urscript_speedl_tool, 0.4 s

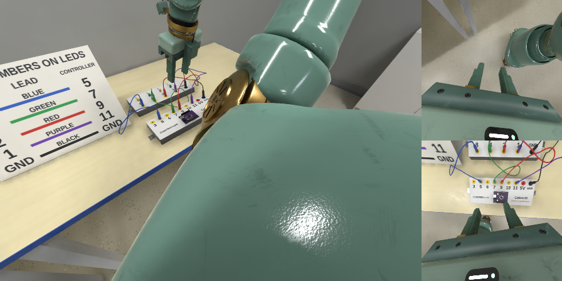R -98 256 478, -24 96 16, 58 0 82, 50. L -302 309 -301, 2 93 38, 100 0 -5, 34. Base. Head -82 50. Camera 493, 0 77 64, 100 0 0

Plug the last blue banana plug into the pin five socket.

speedl(in_tool([-0.045, 0.039, -0.067, 0.01, -0.21, -0.04]), a=5) # right
rq_move(139) # right
speedl(in_tool([0.000, 0.000, 0.000, 0.00, 0.00, 0.00]), a=5) # left
rq_move(176) # left
set_base([0.000, 0.000, 0.000])
set_head([0.00, 0.00])
